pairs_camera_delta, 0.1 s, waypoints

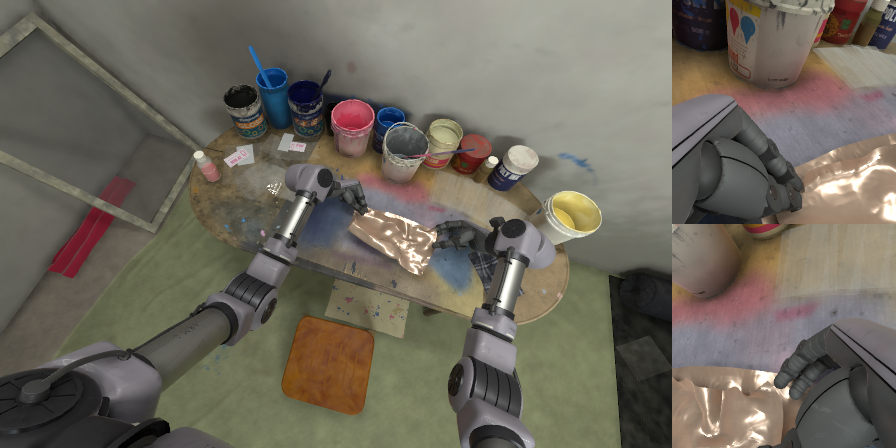R 284 40 759, -85 26 46, 29 -50 82, 50, tips 15 14 125, 23 79 125, 5 79 125, -11 40 66, -27 37 60. L 81 -44 819, 53 74 42, -51 67 -53, 0, tips 14 -41 125, 21 -51 126, 5 -46 124, -12 -43 56, -28 -40 51. Base. Camera 1248, 0 -42 -91

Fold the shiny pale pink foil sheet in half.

R: position x=+0 y=+0 z=-1 rotation rx=+0.0 ry=-0.3 rz=-0.5 grip=-1 thumb thumb_x=+0 thumb_y=+0 thumb_z=-1 index index_x=+0 index_y=+0 index_z=+1 middle middle_x=+0 middle_y=+0 middle_z=+0 ring ring_x=+0 ring_y=+0 ring_z=+0 little little_x=-1 little_y=+0 little_z=+0 | L: position x=-2 y=+4 z=+3 rotation rx=-0.6 ry=-0.2 rz=+0.1 thumb thumb_x=+3 thumb_y=-24 thumb_z=-10 index index_x=-1 index_y=+13 index_z=-5 middle middle_x=+0 middle_y=+8 middle_z=-4 ring ring_x=+0 ring_y=+0 ring_z=+0 little little_x=+0 little_y=+0 little_z=+0 | base forward=+0 left=+0 turn_left=+0.0
